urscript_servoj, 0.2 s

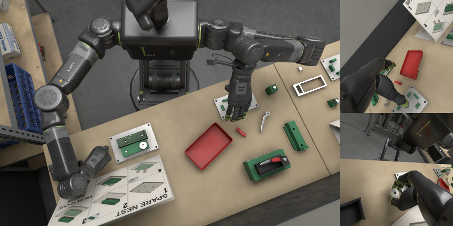R joints 106 30 -99 54 127 -113 -126, 534 -240 32, -1 0 -100, -91 42 1, 21, tips 15 28 124, 24 64 125, 6 64 125, -10 43 55, -22 42 51. L joints 129 72 -69 137 98 -102 67, 341 254 203, 0 0 -100, -100 -2 0, 96, tips 15 12 123, 21 -106 124, 4 -106 125, -13 -107 122, -28 -104 102. Torso joints 180. Base. Camera 574 45 1009, -23 0 -97, -1 100 0
servoj([1.8553, 0.5296, -1.7340, 0.9461, 2.2217, -1.9688, -2.2066]) # right
rq_move(199) # right
set_thumb([0.015, 0.028, 0.124]) # right
set_index([0.024, 0.064, 0.125]) # right
set_middle([0.006, 0.064, 0.125]) # right
set_ring([-0.010, 0.043, 0.055]) # right
set_little([-0.022, 0.042, 0.051]) # right
servoj([2.2541, 1.2527, -1.2062, 2.3937, 1.7153, -1.7731, 1.1616]) # left
rq_move(0) # left
set_thumb([0.015, 0.012, 0.123]) # left
set_index([0.021, -0.106, 0.124]) # left
set_middle([0.004, -0.106, 0.125]) # left
set_ring([-0.013, -0.107, 0.122]) # left
set_little([-0.028, -0.104, 0.102]) # left
set_torso([0.180])
set_base([0.000, 0.000, 0.0000])

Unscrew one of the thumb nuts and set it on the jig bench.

servoj([1.8640, 0.5311, -1.7656, 0.9551, 2.2369, -1.9468, -2.2162]) # right
rq_move(238) # right
set_thumb([0.016, 0.039, 0.121]) # right
set_index([0.023, 0.055, 0.123]) # right
set_middle([0.006, 0.059, 0.123]) # right
set_ring([-0.010, 0.043, 0.056]) # right
set_little([-0.021, 0.041, 0.051]) # right
servoj([2.2556, 1.2520, -1.2051, 2.3932, 1.7166, -1.7744, 1.1617]) # left
set_base([0.000, 0.000, -0.0001])
